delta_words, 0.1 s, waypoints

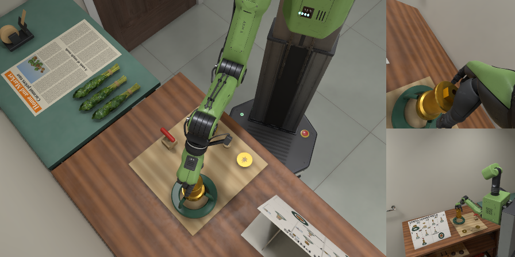R -53 1089 348, -10 99 3, -33 0 -94, 55, tips 15 -1 125, 15 94 126, 7 43 74, -10 41 66. Camera 1271, -4 90 44, 100 4 0

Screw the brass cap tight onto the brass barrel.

R right 2 down 1 near 4 tipaway 1 ccw 5 tipleft 3 close 1t500500500i500500500m500500499r500500499
